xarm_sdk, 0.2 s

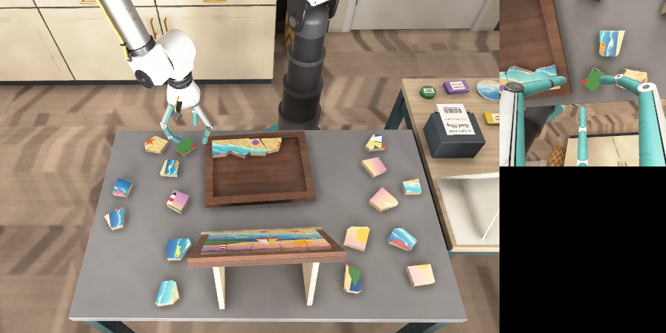R 89 -470 883, 0 1 -100, -92 -40 0, 69, tips 0 -41 199, 36 20 199, -35 20 199. Base. Camera 766 -687 1734, -48 29 -83, 53 85 -2
arm.set_servo_cartesian([89.4, -470.1, 882.9, 179.9, 0.4, -66.7])
arm.set_gripper_position(337)
arm.move_thumb(0.0, -41.3, 199.2)
arm.move_index(35.8, 20.2, 199.1)
arm.move_middle(-35.5, 20.2, 198.9)
base.move(0.0, 0.0, 0.0)

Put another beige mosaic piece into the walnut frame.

arm.set_servo_cartesian([64.0, -508.5, 884.1, 179.9, 0.3, -69.5])
arm.set_gripper_position(346)
arm.move_thumb(0.0, -42.3, 199.2)
arm.move_index(36.3, 20.3, 199.1)
arm.move_middle(-35.8, 20.3, 198.9)
base.move(0.0, -0.2, 0.0)
